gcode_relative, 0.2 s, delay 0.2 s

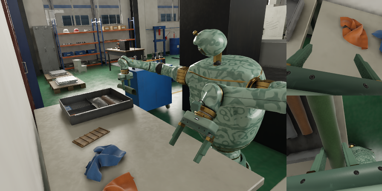R 305 -692 150, 0 0 -100, -100 -3 0, 38. L 551 225 196, 67 0 -75, 0 -100 0, 105. Base. Camera 919 615 570, -48 -82 -32, -85 52 -7

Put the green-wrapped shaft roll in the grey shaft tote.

T1 G91 G1 X0.0 Y0.0 Z0.0 A0.0 B0.0 C0.0 S27.5
M100 (base) 4.2 -7.8 0.0
